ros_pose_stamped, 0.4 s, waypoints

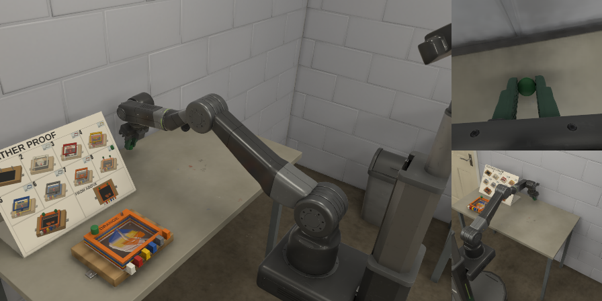R 897 -76 43, 38 -3 -93, -10 -100 0, 20. Base. Camera -179 876 863, 47 -72 -51, -82 -57 6
pose: {position: {x: 0.8972, y: -0.0759, z: 0.0431}, orientation: {x: 0.980, y: -0.048, z: 0.193, w: 0.008}}
gripper: {position: 0.0204}
base: {forward: 0.0000, left: 0.0000, turn_left: 0.000}

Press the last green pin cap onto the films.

pose: {position: {x: 0.8968, y: -0.0761, z: 0.0780}, orientation: {x: 0.980, y: -0.047, z: 0.192, w: 0.008}}
gripper: {position: 0.0000}
base: {forward: 0.0000, left: 0.0001, turn_left: 0.000}
